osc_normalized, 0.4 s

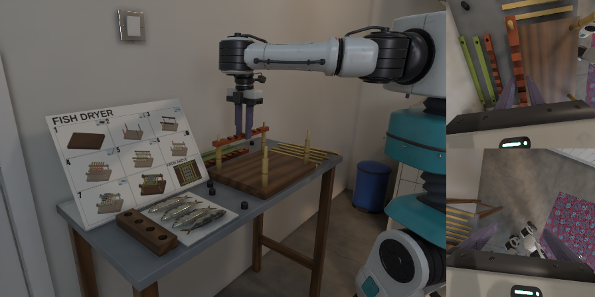R 340 -271 263, 0 0 -100, -77 -64 0, 128. L 495 384 129, 1 0 -100, -85 -52 -1, 32. Base. Camera -481 731 412, 92 -25 -31, -27 -96 0

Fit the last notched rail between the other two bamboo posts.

[0.000, 0.000, 0.000, 0.000, 0.000, 0.000, -1.00, 0.082, 0.042, 0.276, 0.000, 0.000, 0.000, 0.50, 0.000, 0.000, 0.000]
